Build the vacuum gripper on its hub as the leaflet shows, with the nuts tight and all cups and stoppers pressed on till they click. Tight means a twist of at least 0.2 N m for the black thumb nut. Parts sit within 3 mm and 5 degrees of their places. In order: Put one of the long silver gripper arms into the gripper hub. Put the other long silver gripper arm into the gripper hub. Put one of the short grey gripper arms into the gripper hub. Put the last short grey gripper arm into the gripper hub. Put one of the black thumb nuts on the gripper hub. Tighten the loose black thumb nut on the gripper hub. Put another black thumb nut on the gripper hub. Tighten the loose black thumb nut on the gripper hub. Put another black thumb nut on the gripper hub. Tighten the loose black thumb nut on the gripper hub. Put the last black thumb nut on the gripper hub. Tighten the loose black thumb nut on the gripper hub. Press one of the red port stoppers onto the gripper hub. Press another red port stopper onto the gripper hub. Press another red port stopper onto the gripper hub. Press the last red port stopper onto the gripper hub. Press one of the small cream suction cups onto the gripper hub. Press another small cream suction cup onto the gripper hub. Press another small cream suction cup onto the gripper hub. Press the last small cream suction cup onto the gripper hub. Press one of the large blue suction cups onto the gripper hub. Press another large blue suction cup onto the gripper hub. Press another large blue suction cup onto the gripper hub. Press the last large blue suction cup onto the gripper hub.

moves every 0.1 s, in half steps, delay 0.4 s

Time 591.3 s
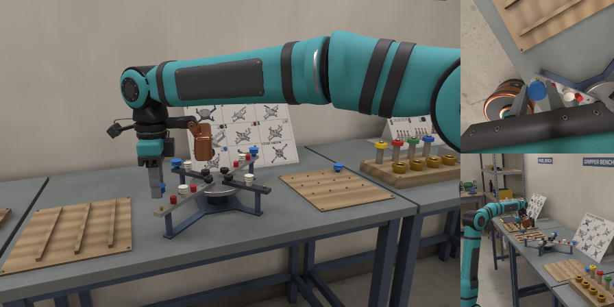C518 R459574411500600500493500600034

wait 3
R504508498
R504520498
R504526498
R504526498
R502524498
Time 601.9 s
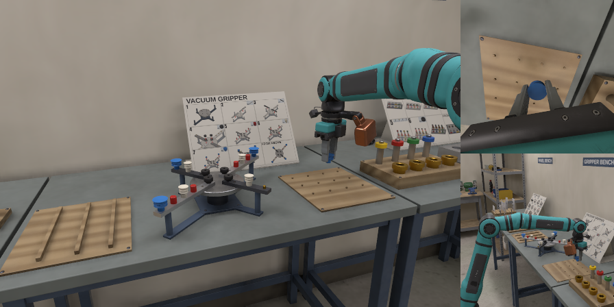C518 R580586495500600500576500565032

R377468382498488502500
R379470380498488502500
R379470382500488502500
R381470384500488502500
R385470388500488502500
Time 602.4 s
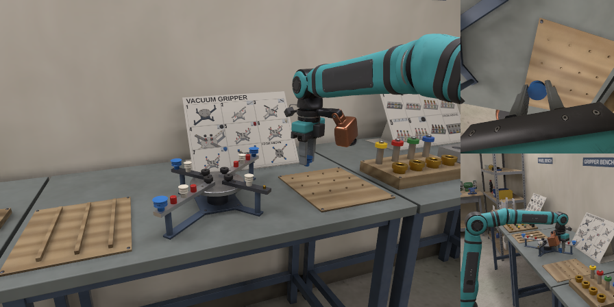C518 R556580471501600501570499571032

R400476401498490502500
R417482417498490502500
R442494440
R462504462498494500500
R481506481
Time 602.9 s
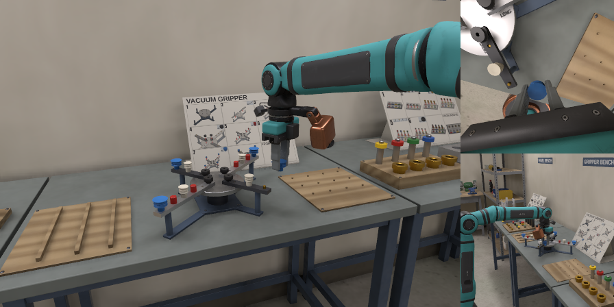C518 R532574448500600501564499577032

hold
R498500496
hold
hold
hold
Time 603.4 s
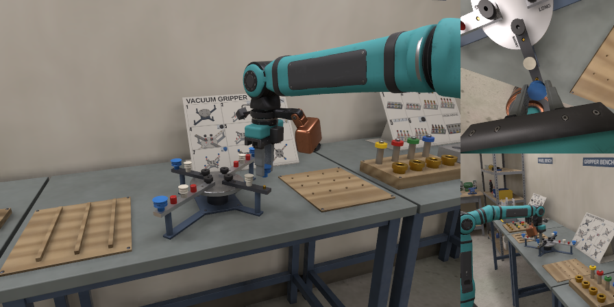C518 R522574438500600500561500579032

hold
R504498500
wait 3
R502498498
hold
hold
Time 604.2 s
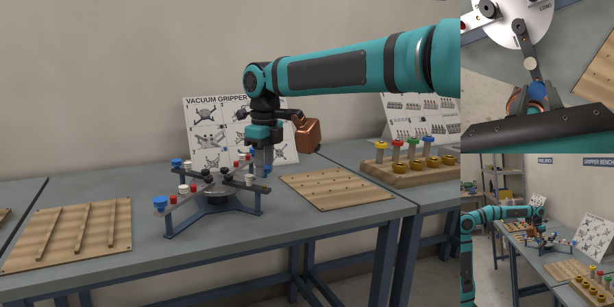C518 R522574438500600500561500580032

R502510498
R502520496
R502528496
R502526498
R502524498
R502522498
R502522498
R502520498
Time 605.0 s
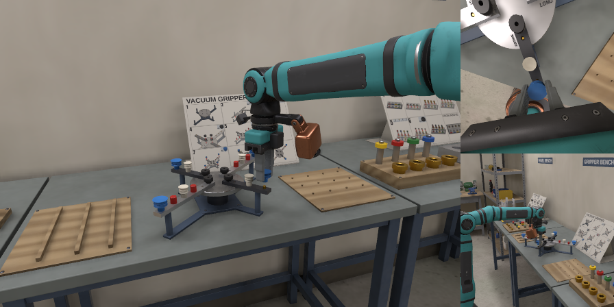C518 R522578437500600500561500580032

R502518500
R502508498
hold
hold
R502502498
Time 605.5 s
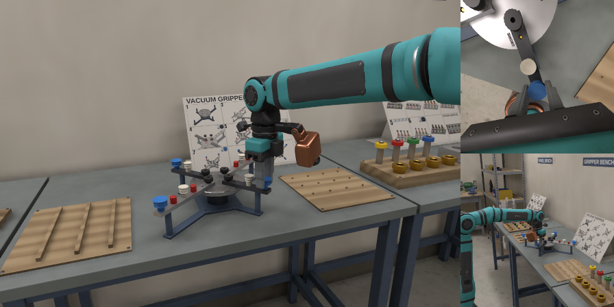C518 R522582437500600500561500580032

R502496498
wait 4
R502496498500500500514
hold
hold
hold
R502494500
R502484498
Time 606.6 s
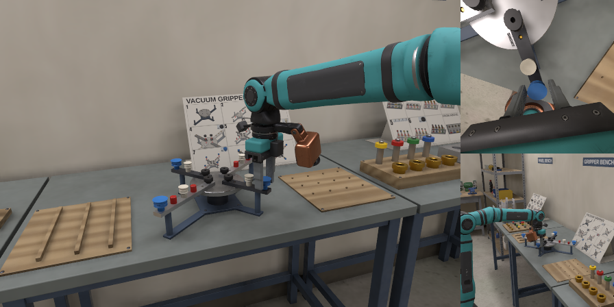C518 R522582437500600500561500580046

R502470498
R502448500
R506428502
R523410512
R543400523
R566408536
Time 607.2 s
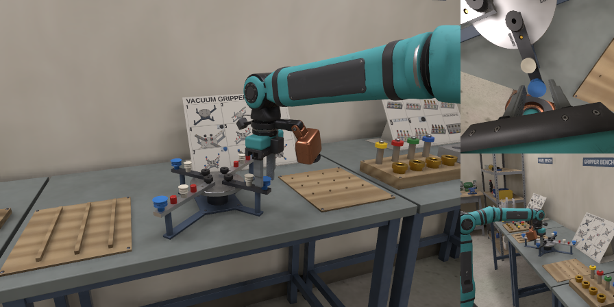C518 R522579437500600500561500580046

R579424545
R581444545
R574460539
R554480528
R535498516
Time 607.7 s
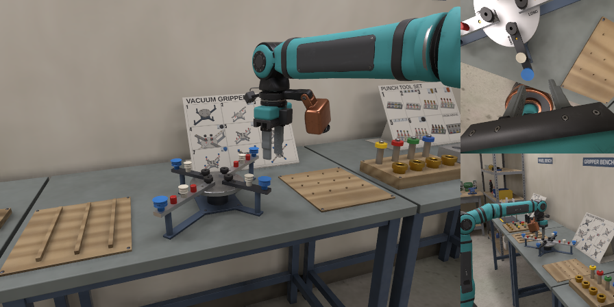C518 R529562442500600500561500580046

hold
hold
hold
hold
hold
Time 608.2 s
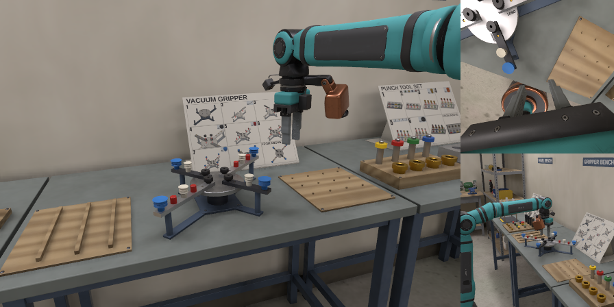C518 R540556449500600499561501580046

hold
hold
hold
hold
hold
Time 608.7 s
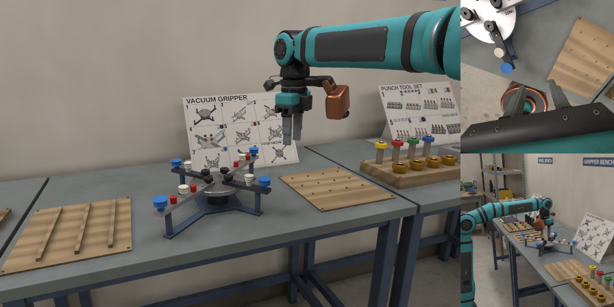C518 R541557449500600500561500580046

hold
hold
hold
hold
hold
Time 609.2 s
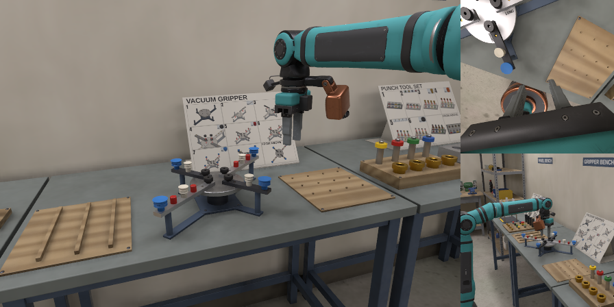C518 R541557449500600500561500580046

done
